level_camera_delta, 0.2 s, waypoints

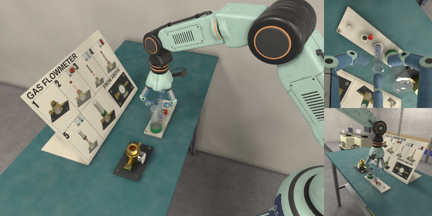R -9 610 659, 0 100 0, -19 0 -98, 37, tips 0 -27 133, 23 13 132, -23 13 133. Camera 704, 0 69 72, 100 0 0

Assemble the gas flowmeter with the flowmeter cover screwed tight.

R500512500500500500499t500501500i500500500m500501500
